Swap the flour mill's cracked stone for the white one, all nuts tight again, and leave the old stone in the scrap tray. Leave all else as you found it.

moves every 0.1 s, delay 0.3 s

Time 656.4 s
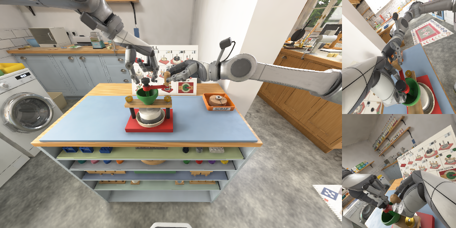C539 R498540356407531479478501598017t515530634i526563635m507564635r488546560e627535304 L477541350500600498413499451024t514477634i516421635m507453580r489457571e384487286

Rt497525492 L501499499502454501500
Rt497525492 L500499499501453501500e539471496
Rt497525492 L500499499501454501500
Rt497525492 L501498499501462501500
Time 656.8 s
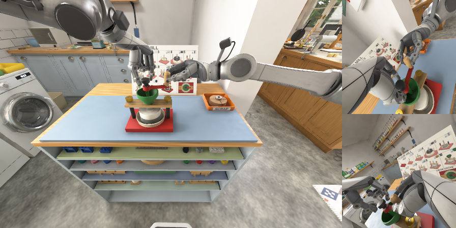C539 R498540356407531479478501598016t515531634i526563636m507564635r488546560e627535304 L477540350501600499460499408024t514477634i516421635m507453580r489457571e392475279

Rt497525492 L501498499501474501500
Rt497525492 L499499499501486501500
Rt497525492
Rt497525492
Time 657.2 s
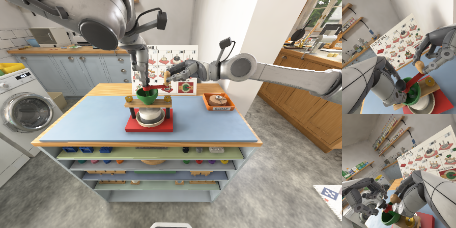C539 R498540356407531479478501598017t515530634i526563635m507564635r488546560e627535304 L477540350502600499517499401024t514477634i516421635m507453580r489457571e406466279

Rt497525492
Rt497525492
Rt497525492 Lt500497500i500504500
Rt497525492 Lt500496500i500505500
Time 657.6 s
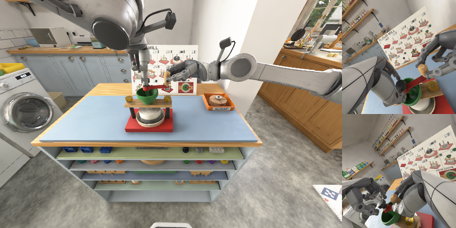C539 R498540356407531479478501598017t515530634i526563635m507564635r488546560e627535304 L477540350501600500524500403024t514477634i516421635m507453580r489457571e408465278

Rt497525492 Li500505500
Rt497525492 Lt500497501i500505500
Rt497525492 Lt500497501i500505500
Rt497525492 Lt501497500i500505500
Rt497525492 Lt500498499i500503499
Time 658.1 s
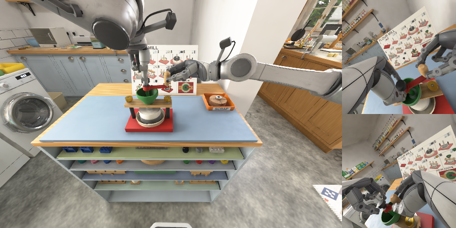C539 R498540356407531479478501598017t515530634i526563635m507564635r488546560e627535304 L477540350501600500524500403018t515473634i516426635m507453580r489457571e408465278

Rt497525492 Lt501494498i501507498m500500499r500500499
Rt497525492 Lt501489497i502510497m500500496r500500497
Rt497525492 Lt501488497i502511497
Rt497525492 Lt501489497i501511497m500500497r500500497
Rt497525492 Lt501489498m500500497r500500497
